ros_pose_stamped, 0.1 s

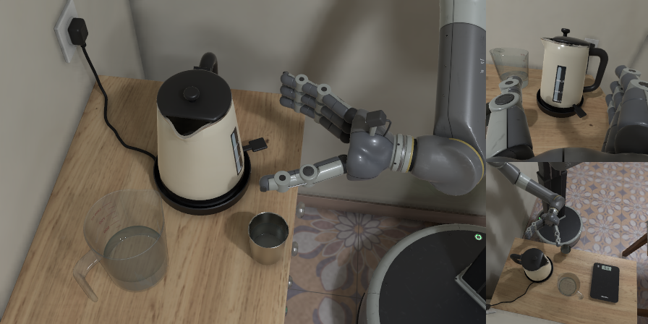R 424 -377 153, 66 -75 -2, -75 -65 9, 152, tips 0 -93 176, 30 91 178, 0 91 178, -30 90 178. Camera 817 41 886, -34 -46 -82, -80 60 0
pose: {position: {x: 0.4239, y: -0.3771, z: 0.1528}, orientation: {x: 0.662, y: -0.265, z: 0.624, w: 0.321}}
gripper: {position: 0.1523}
thumb: {thumb_x: 0.0000, thumb_y: -0.0926, thumb_z: 0.1760}
index: {index_x: 0.0303, index_y: 0.0910, index_z: 0.1777}
middle: {middle_x: 0.0000, middle_y: 0.0909, middle_z: 0.1778}
ring: {ring_x: -0.0303, ring_y: 0.0903, ring_z: 0.1779}

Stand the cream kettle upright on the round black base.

pose: {position: {x: 0.4242, y: -0.3773, z: 0.1529}, orientation: {x: 0.661, y: -0.265, z: 0.624, w: 0.321}}
thumb: {thumb_x: 0.0000, thumb_y: -0.0920, thumb_z: 0.1757}
index: {index_x: 0.0303, index_y: 0.0909, index_z: 0.1778}
ring: {ring_x: -0.0303, ring_y: 0.0907, ring_z: 0.1778}
